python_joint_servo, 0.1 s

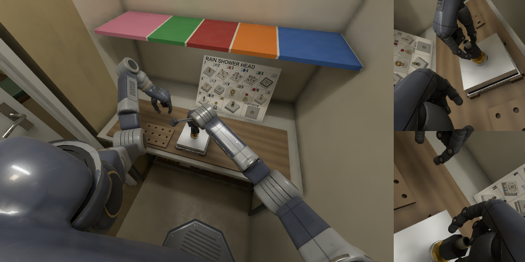R joints -25 52 -44 59 15 -66 30, 512 219 123, 3 1 -100, 82 57 3, 16, tips 0 26 125, 30 69 126, 7 45 70, -10 41 62, -22 40 56. L joints 34 54 -1 53 39 -112 -93, 528 385 155, 0 0 -100, -31 95 0, 20, tips 15 -22 124, 15 -72 125, 6 -43 74, -10 -40 66, -21 -39 60. Torso joints 655. Camera 103 31 689, 56 23 -80, 39 -92 0
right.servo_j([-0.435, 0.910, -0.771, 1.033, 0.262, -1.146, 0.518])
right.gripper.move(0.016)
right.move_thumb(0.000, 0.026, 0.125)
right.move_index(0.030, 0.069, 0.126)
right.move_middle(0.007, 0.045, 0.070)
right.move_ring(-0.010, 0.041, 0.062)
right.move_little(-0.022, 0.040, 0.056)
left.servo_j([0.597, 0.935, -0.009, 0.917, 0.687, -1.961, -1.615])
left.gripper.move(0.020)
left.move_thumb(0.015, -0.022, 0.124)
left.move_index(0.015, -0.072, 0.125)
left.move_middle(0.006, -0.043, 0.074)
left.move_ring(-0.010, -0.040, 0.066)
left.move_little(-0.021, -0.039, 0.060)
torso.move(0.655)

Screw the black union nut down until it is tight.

right.gripper.move(0.003)
right.move_thumb(-0.001, 0.036, 0.124)
right.move_index(0.031, 0.060, 0.125)
right.move_middle(0.007, 0.045, 0.069)
right.move_little(-0.021, 0.041, 0.056)
left.move_index(0.015, -0.071, 0.125)
left.move_ring(-0.010, -0.040, 0.067)
left.move_little(-0.021, -0.039, 0.059)
